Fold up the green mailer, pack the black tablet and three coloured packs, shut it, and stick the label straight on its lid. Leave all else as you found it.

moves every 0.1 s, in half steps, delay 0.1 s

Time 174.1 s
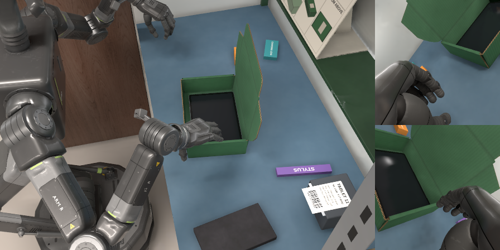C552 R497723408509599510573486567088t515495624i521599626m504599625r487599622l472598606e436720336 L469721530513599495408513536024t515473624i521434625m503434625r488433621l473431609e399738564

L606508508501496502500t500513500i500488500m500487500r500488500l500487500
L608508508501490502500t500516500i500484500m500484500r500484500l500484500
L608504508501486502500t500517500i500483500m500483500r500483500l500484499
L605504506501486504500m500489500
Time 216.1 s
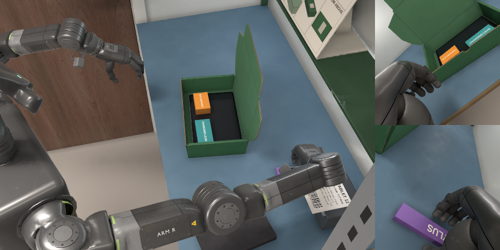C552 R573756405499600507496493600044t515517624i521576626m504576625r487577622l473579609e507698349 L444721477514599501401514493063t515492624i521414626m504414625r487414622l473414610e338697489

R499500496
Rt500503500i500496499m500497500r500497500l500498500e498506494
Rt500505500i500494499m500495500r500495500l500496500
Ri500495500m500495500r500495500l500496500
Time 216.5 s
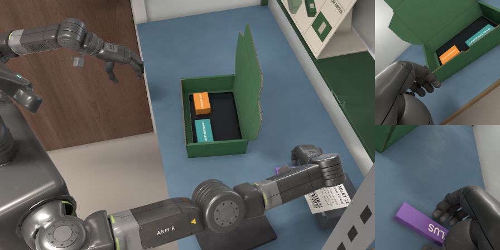C552 R573756405499600507496493600041t515518624i521574625m504575625r487575622l473578609e507698350 L443721477514599501401514493063t515492624i521414626m504414625r487414622l473414610e338697489

R498500499500500500500t500504500i500496500m500495500r500494500l500496500
Rt500504500i500496500m500495500r500494500l500496500
Ri500495500m500495500r500494500l500496500
Rt500504500m500495500r500494500l500495500
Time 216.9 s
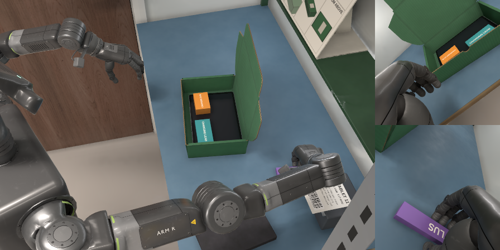C552 R573757405499600506496494600031t515522624i521568625m504568625r487568622l473573609e507698349 L444721477514599501401514493063t515492624i521414626m504414625r487414622l473414610e338697489

Rt500504500i500496500m500495500r500494500l500495500
Rt500505500i500495500m500495500r500494500l500495500
Rt500505500m500495500r500494500l500495500
R498494499t500501500i500495500m500495500r500499499l500495500
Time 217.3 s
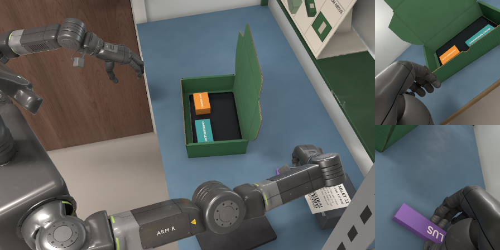C552 R573756405499600506496494600024t515524625i521563625m504562626r487561622l473566609e507698349 L444721477514599501401514493063t515492624i521414626m504414625r487414622l473414610e338697489

R496472499t500507498i500498499m500499499r500498499l500493500
R493448498t501517496i500495498m500498498r500497499
R488434495t502526492i500491496m500496497
R488452495t502525492i500488496m500494497r501496499
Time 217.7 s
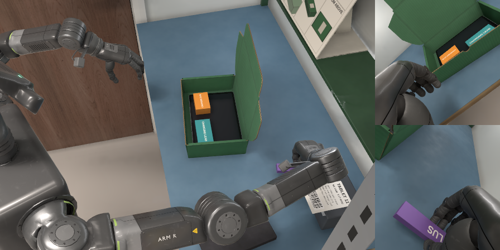C552 R572750405499600506496494600021t516526624i521562625m504562625r487560622l473559609e508702344 L444721477514599501401514493063t515492624i521414626m504414625r487414622l473414610e338697489

Ri500486495m500492497r501495498
Rt500523493
hold
Rr500497499
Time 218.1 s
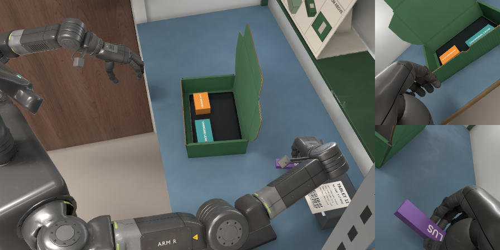C552 R571746405499600506496494600020t517527624i522562625m504561625r488559622l473559609e509703341 L444721477514599501401514493063t515492624i521414626m504414625r487414622l473414610e338697489

R491484496
R471460493500502500500
R453440488500504500500t499522493i499487496m500494498
R439436483500512500500e494544433
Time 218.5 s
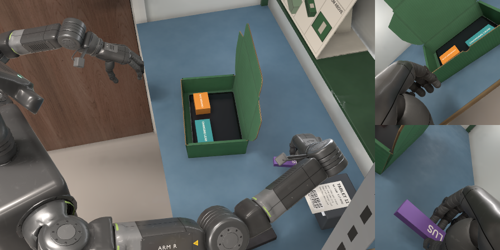C552 R568741405499600506497494600020t517526624i522562625m504561625r487559622l473559609e509705337 L444721477514599501401514493063t515492624i521414626m504414625r487414622l473414610e338697489

R431440482500522500500
R419450479501530502500i499488496
R407466470501534502500r501496499
R398484462501536502500t499521494
